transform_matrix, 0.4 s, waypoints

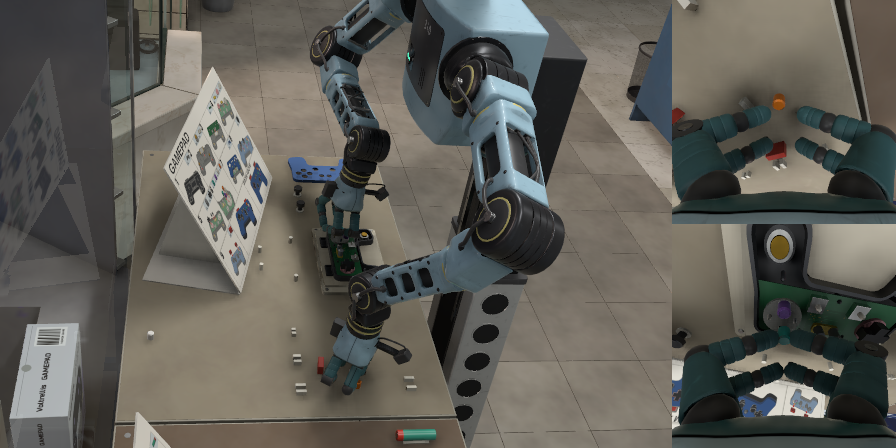R 225 -42 41, 24 5 -97, -21 98 0, 7, tips 19 -11 109, 19 12 109, -19 8 107, -19 -8 106. L 242 340 9, 9 -6 -99, 51 86 0, 22, tips 19 19 109, 19 -19 109, -19 -19 109, -19 19 109. Base. Camera 520 1326 1069, -18 -79 -58, -98 13 12
right matrix: -0.948 -0.208 0.241 0.225 -0.203 0.978 0.048 -0.042 -0.245 -0.003 -0.969 0.041; gripper: 0.007; thumb: 0.019 -0.011 0.109; index: 0.019 0.012 0.109; middle: -0.019 0.008 0.107; ring: -0.019 -0.008 0.106
left matrix: -0.854 0.512 0.091 0.242 0.509 0.859 -0.057 0.340 -0.107 -0.003 -0.994 0.009; gripper: 0.022; thumb: 0.019 0.019 0.109; index: 0.019 -0.019 0.109; middle: -0.019 -0.019 0.109; ring: -0.019 0.019 0.109
base: 0.000 0.000 0.000

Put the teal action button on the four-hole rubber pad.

right matrix: -0.953 -0.182 0.241 0.221 -0.176 0.983 0.048 -0.032 -0.246 0.003 -0.969 0.036; gripper: 0.000; thumb: 0.019 -0.009 0.108; index: 0.019 0.008 0.107; ring: -0.019 -0.009 0.107
left matrix: -0.854 0.512 0.091 0.243 0.509 0.859 -0.057 0.340 -0.107 -0.002 -0.994 0.009; gripper: 0.021
